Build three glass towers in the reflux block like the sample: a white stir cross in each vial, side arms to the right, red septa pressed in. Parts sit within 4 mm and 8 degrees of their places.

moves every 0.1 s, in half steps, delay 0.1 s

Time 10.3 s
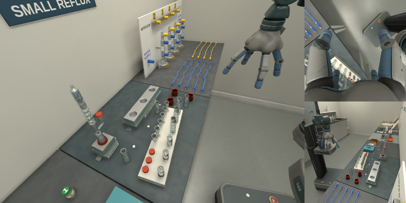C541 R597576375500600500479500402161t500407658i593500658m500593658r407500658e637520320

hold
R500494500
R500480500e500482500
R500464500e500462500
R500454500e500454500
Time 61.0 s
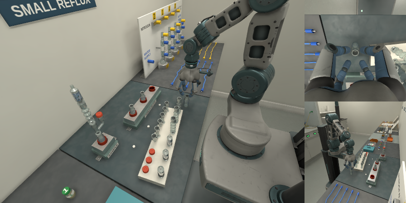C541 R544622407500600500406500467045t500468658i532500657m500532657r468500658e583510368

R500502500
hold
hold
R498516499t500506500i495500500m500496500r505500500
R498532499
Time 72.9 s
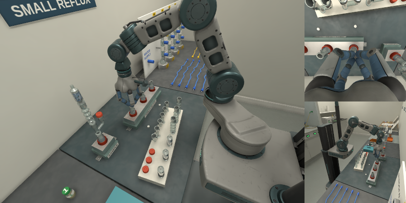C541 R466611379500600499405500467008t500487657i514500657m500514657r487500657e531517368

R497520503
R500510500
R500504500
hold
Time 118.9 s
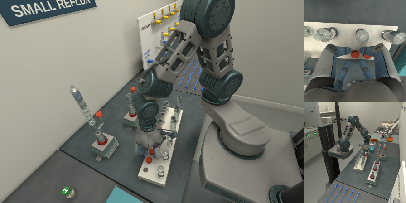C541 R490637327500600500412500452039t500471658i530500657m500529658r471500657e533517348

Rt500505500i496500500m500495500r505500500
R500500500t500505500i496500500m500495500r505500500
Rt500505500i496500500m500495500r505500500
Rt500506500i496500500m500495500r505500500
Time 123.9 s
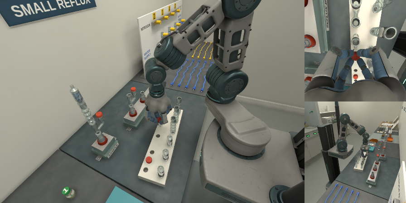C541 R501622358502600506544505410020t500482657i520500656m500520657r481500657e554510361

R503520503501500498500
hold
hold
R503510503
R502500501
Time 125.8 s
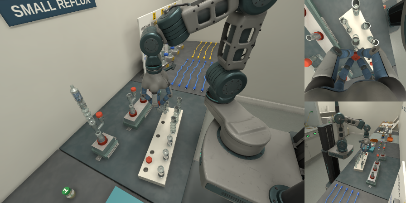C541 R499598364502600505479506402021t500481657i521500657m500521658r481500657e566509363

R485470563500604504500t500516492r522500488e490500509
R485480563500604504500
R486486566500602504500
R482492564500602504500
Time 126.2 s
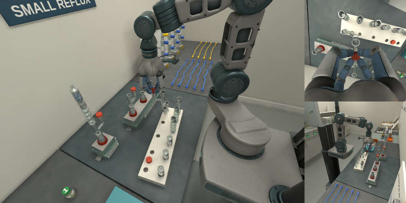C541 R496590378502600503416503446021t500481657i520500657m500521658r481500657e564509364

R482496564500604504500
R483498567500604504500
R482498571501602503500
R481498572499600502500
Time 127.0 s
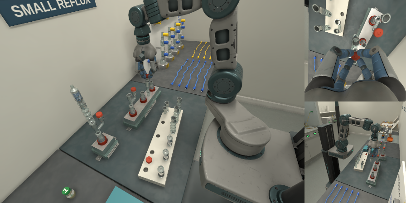C541 R488589408501600500438500579021t500481657i520500657m500521658r481500657e550512373

R488500543500540500500
R491500529502524501500
R497498516502512501500t500513493i482500490m500479489r518500490
R499498506t500512494i484500492m500481491r516500492
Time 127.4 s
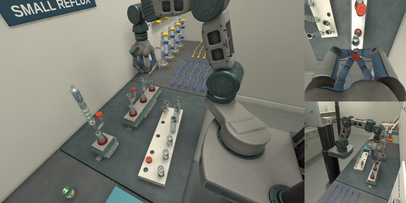C541 R486589418500600500467500594021t500481657i520500657m500521658r481500657e544514378

R499502502t500511495i486500493m500482492r515500493
hold
R500502500m500482491
R500502500
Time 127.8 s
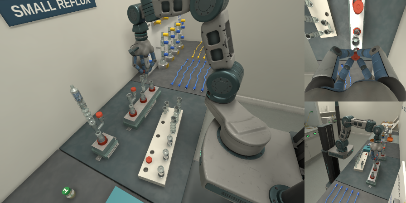C541 R485589418501600500468500595021t500481657i521500657m500521658r480500657e544514378

hold
hold
R500500500
hold
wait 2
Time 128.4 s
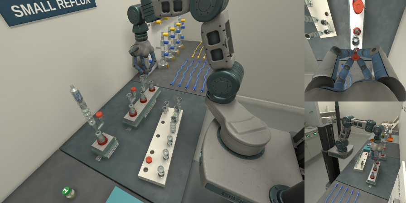C541 R485589418500600500467500595021t500481657i521500657m500521658r480500657e544514378

R496502498
R493504497
R491506496
R491506496
R491506496
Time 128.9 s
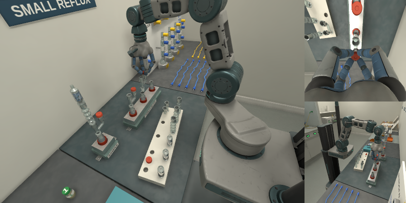C541 R484590418501600500467500595021t500481657i521500657m500521658r480500657e543515378

R493506497
R496508498
R500508500
R500508500
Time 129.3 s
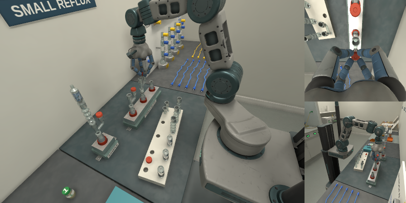C541 R483592417501600500467500595021t500481657i521500657m500521658r480500657e542515378

R501510498
R501512498
R500510500
R500510500
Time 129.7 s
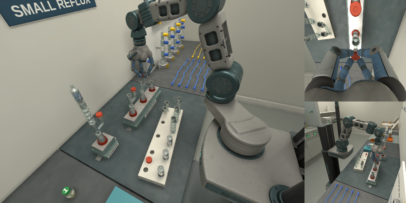C541 R483594417501600500467500595021t500481657i521500657m500521658r480500657e542515378

R500510500
R500510500
R500510500
R500508500
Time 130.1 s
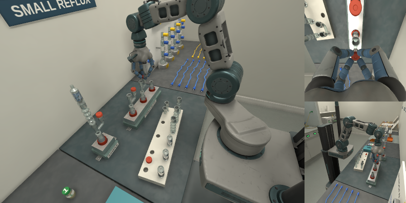C541 R483597417500600500467500595021t500481657i521500657m500521658r480500657e542515378

R500506500
R500504500
hold
hold
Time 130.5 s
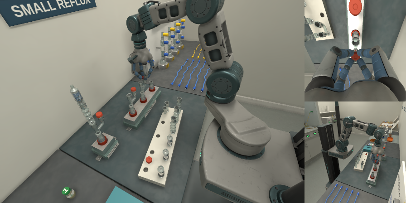C541 R483598417500600500467500595021t500481657i521500657m500521658r480500657e541516379

hold
Rt500507497i491500496m500489495r509500496
Rt500501499i498500499m500498499r502500499
R501504498t500498500i502500500m500502500r498500500
Rt500496500i504500500m500504500r496500500
Rt500491500i508500500m500507500r492500500
Rt500487500i513500500m500512499r487500500
Rt500490500i508500500m500509499r490500500
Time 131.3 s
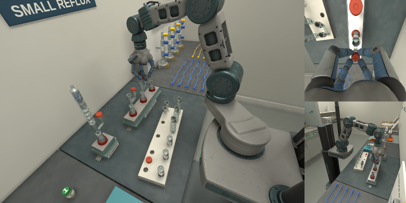C541 R483598417501600500467500595034t500474657i527500657m500527658r474500657e541516379

Rt500495500i505500501m500505500
Rm500501500r499500500
hold
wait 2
R500494500
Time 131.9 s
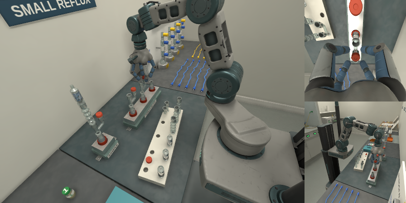C541 R483598417500600500467500595049t500467657i534500658m500534658r467500658e541516379

R500484500
R501474492500494500500
R509464471500484500500
R516466444500470500500
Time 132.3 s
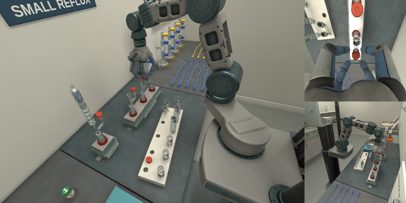C541 R483594416500600500464500593049t500467657i534500658m500534658r467500658e542515378

R526484413500454500500
R526506391498440499500
R523522383498430499500
R516532380498422499500
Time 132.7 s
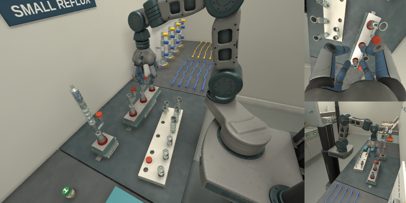C541 R488592396500600501433499574049t500467657i534500658m500534658r467500658e552511370

R509538381498416499500
R504542383498410499500
R499546384498408499500
R497546385498408499500
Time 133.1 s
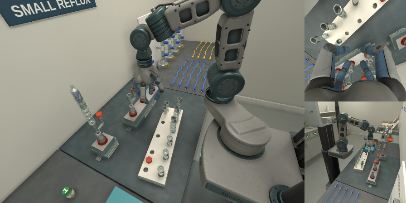C541 R490601371500600501402500518049t500467657i534500658m500534658r467500658e557509364

R492546385498408499500
R491548387498410499500
R491550387498414499500
R492552389500420500500
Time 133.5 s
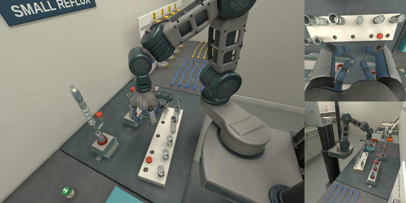C541 R488613343500600500416501445049t500467657i534500658m500534658r467500658e547510358

R494554396499428502500e446516463
R497554409497440501500
R501550428497454501500
R498546446497468501500
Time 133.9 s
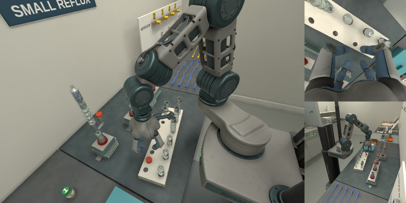C541 R488623325500600500447500415049t500467657i534500658m500534658r467500658e539512351

R500542465500480500500
R502532481500486500500
R501520492
R499510497499496502500
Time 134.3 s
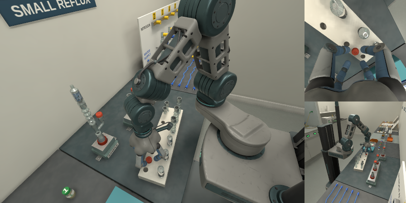C541 R488631318500600500460501408049t500467657i534500658m500534658r467500658e531515344

R500506500
hold
R499502502
R499502502
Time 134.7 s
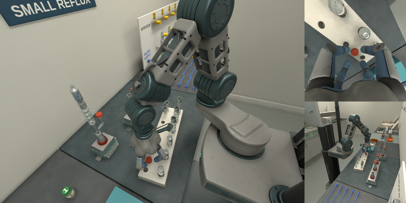C541 R487632317500600500462500408049t500467657i534500658m500534658r467500658e530515344

hold
R500502500
hold
hold
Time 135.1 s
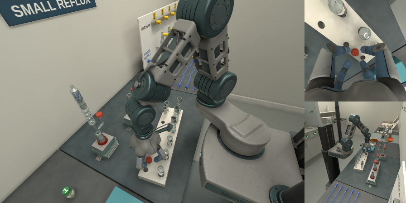C541 R487633318500600500461500408049t500467657i534500658m500534658r467500658e530515343

hold
R500514500t500505500i494500500m500495500r505500500
R500526500
R499528502t500505500i494500500m500495500r505500500
R499522502t500505500i494500500m500495500r505500500
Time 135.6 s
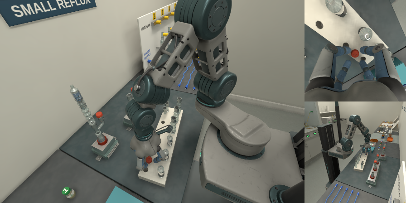C541 R487636318500600500461500408042t500470657i530500658m500531658r470500658e528516342

R502512501t500505500i494500500m500495500r505500500
Rt500505500i494500500m500495500r505500500
R500500500t500505500i494500500m500495500r505500500
Rt500505500i494500500m500495500r505500500
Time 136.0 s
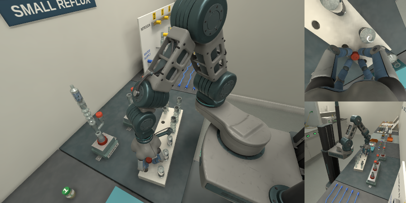C541 R487639318500600500461500408030t500476657i523500658m500525658r476500658e526517341

Rt500505500i494500500m500495500r505500500
Rt500500499i499500500m500497500r500500499
Rt500505497i491500495m500492496r508500496
Rt500510495i484500491m500485492r516500492
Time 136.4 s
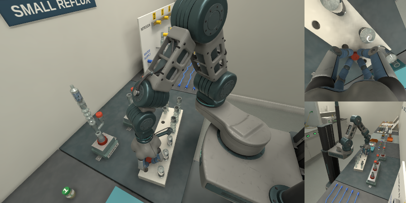C541 R487639318500600500461500408024t500479658i521500659m500522658r478500658e526517341

Rt500514493i479500488m500480489r521500489
R500498500t500513494i480500489r520500490
R500488500
R502474501
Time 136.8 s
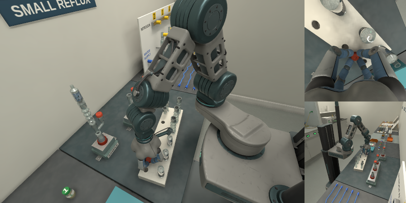C541 R487638318500600500461500408021t500481657i519500657m500520657r480500657e527517342

R503452508501494498500
R507434518501486498500
R515428546501476498500
R526436575503468499500
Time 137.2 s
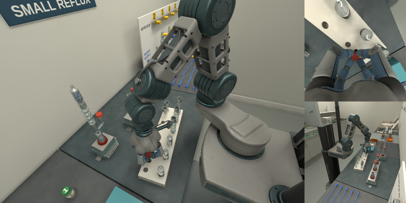C541 R488627321500600500468500405021t500481657i519500657m500520657r480500657e537512349

R533450598503458497500
R537466608503452497500
R539478614503450497500
R539484614504450495500
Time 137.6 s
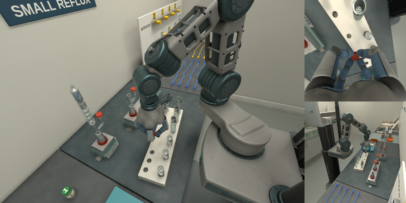C541 R495618339501600502495502400021t500481657i519500657m500520657r480500657e549510357

R539488609504452495500
R535490603504458495500
R531492588503466497500
R527494573503474499500
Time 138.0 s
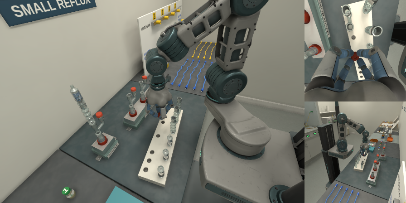C541 R503615363502600505529504404021t500481657i519500657m500520657r480500657e561509363

R519496555503484499500
R513496541503490499500
R506496525
R504498515501498498500
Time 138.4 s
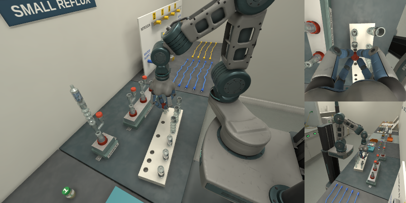C541 R507614375502600506543504410021t500481657i519500657m500520657r480500657e566509364

hold
R499502502
R500504500502500501500
hold
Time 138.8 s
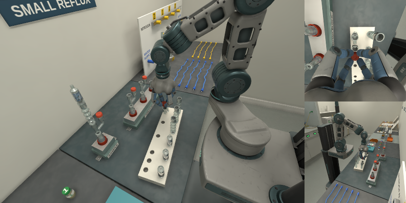C541 R508614378503600506544504410021t500481657i519500657m500520657r480500657e566509364

R501502498
R499502497
hold
hold
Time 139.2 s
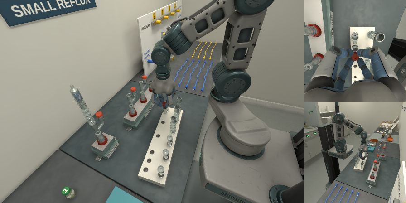C541 R508614377503600507544505410021t500481657i519500657m500520657r480500657e566509364

hold
R501510507
R502520514
R503520512
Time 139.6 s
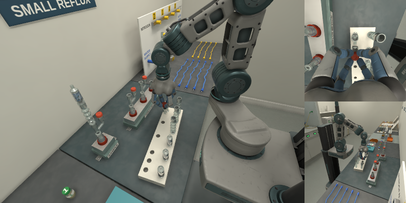C541 R508616378503600507543505410021t500481657i519500657m500520657r480500657e565509364

R502516505
R502514501
R500512500
R499506502
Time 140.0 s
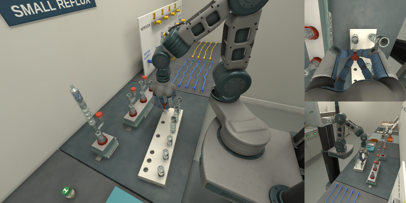C541 R508619379503600507544505410021t500480657i519500657m500520657r479500657e562509365

hold
hold
R502512501t500518490i471499482m500472482r529499482
R502522501t500524486i464499475m500464475r537499475
R501524503i463499474r537499474
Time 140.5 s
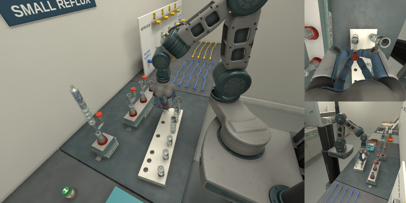C541 R508621379502600507544505410020t500481656i519500657m500520657r480500657e561510365

R500524504i463499474m500464475r537499475
R502526505t500524486
R502522505
R503520503
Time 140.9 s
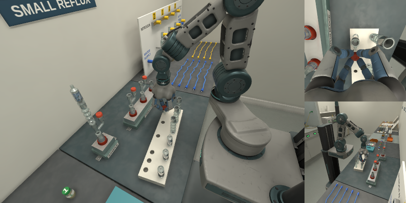C541 R508623379502600507544505410020t500481656i518500657m500520657r480500657e560510365

R503520503498498499500
R502510501
R502500501
R502498501
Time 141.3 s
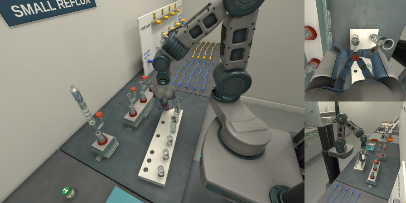C541 R508622380502600506544505410020t500481656i518500657m500520657r480500657e560510365

hold
hold
hold
R499486497t500521488i467500478m500468479r533500479
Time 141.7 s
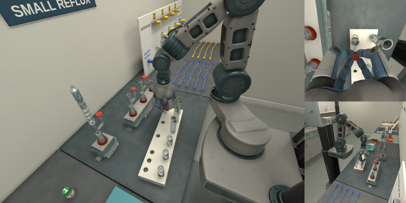C541 R509622380502600506544504410020t500481656i519500657m500520657r480500657e560510365

R498470499500504500500t500519490i470500481m500471482r530500482
R497446507502518501500t500518491i472500483m500473484r528500484
R496430520501538503500t500517491i473500484m500475485r526500485
R494432543500566504500t500516492i474500485m500476486r525500486
